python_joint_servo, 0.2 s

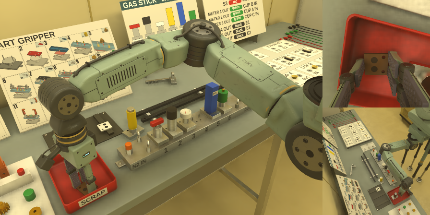R joints 4 106 -92 101 106 -85 172, 572 372 23, 0 0 -100, 97 23 0, 37. Torso joints 614. Base. Camera 96 460 526, 69 -47 -55, -58 -81 -4
arm.servo_j([0.070, 1.857, -1.614, 1.758, 1.844, -1.478, 3.006])
arm.gripper.move(0.037)
torso.move(0.614)
base.move(0.000, 0.000, 0.000)

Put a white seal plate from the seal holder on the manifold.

arm.gripper.move(0.047)
